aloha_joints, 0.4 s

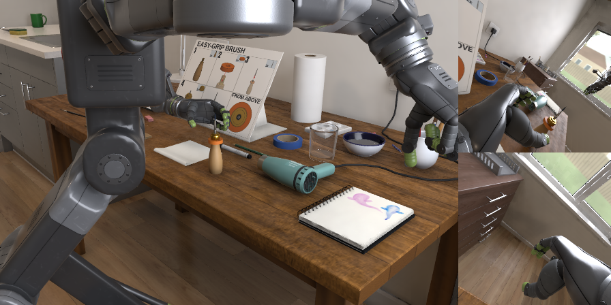R joints 124 74 -125 120 59 -89 101, 419 -421 246, 0 0 -100, 57 -82 0, 59, tips 15 10 124, 24 84 125, 6 84 125, -10 40 66, -21 39 59. L joints -15 86 -59 116 45 54 68, 198 226 117, 6 -98 -19, -99 -3 -13, 74, tips 15 -2 125, 21 -91 126, 4 -91 126, -12 -92 121, -27 -90 109. Torso joints 312. Base. Camera 43 -890 476, 17 91 -37, 98 -18 0
[-0.264, 1.499, -1.035, 2.025, 0.788, 0.947, 1.180, 0.77, 0.015, -0.002, 0.125, 0.021, -0.091, 0.126, 0.004, -0.091, 0.126, -0.012, -0.092, 0.121, -0.027, -0.090, 0.109, 2.160, 1.289, -2.185, 2.086, 1.032, -1.547, 1.761, 0.62, 0.015, 0.010, 0.124, 0.024, 0.084, 0.125, 0.006, 0.084, 0.125, -0.010, 0.040, 0.066, -0.021, 0.039, 0.059, 0.312, 0.000, 0.000, 0.000]

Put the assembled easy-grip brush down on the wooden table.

done
